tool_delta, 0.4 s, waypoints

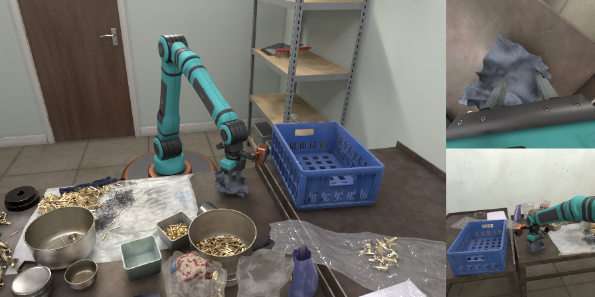R 45 738 1081, 0 100 0, 61 -1 79, 58. Camera 1511, 0 47 88, 100 -1 0

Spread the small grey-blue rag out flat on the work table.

R502520503498500500545
